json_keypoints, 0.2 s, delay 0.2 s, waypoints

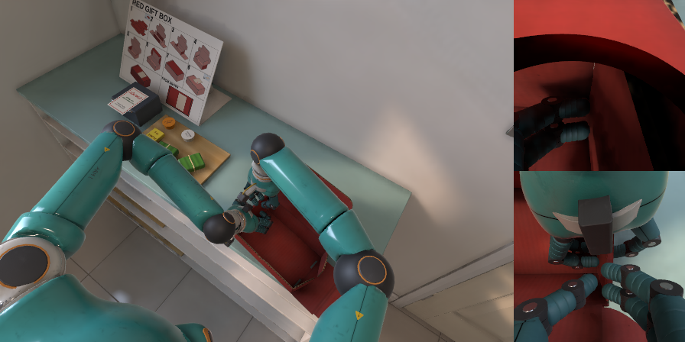R 516 78 915, 3 0 -100, 10 100 0, 3, tips 0 -11 145, 12 10 147, -12 10 147. L 515 86 838, 67 -1 -74, 3 100 2, 15, tips 0 17 130, 12 -16 130, -12 -16 130. Base. Camera 158 -110 1645, 49 29 -82, 59 -80 7
{"right": {"points": [512.1, 78.9, 1034.8, 514.6, 66.9, 914.9, 516.9, 90.0, 914.9], "thumb": [0.0, -10.6, 145.4], "index": [11.5, 9.8, 146.6], "middle": [-11.5, 9.6, 146.7]}, "left": {"points": [433.5, 87.4, 926.8, 515.1, 103.8, 838.5, 513.9, 68.5, 837.9], "thumb": [0.0, 16.8, 129.8], "index": [11.5, -15.7, 130.5], "middle": [-11.5, -15.5, 130.4]}, "base": [0.0, 0.0, 0.000]}

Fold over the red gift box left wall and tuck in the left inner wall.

{"right": {"points": [512.2, 80.1, 1023.2, 514.8, 68.1, 903.3, 516.9, 91.1, 903.3], "thumb": [0.0, -11.1, 146.2], "index": [11.5, 10.3, 146.8], "middle": [-11.5, 9.5, 147.0]}, "left": {"points": [433.4, 86.7, 926.5, 514.5, 103.0, 838.0, 513.5, 69.2, 837.3], "thumb": [0.0, 16.9, 129.7], "index": [11.5, -15.2, 130.5], "middle": [-11.5, -15.1, 130.9]}, "base": [0.0, 0.2, 0.000]}
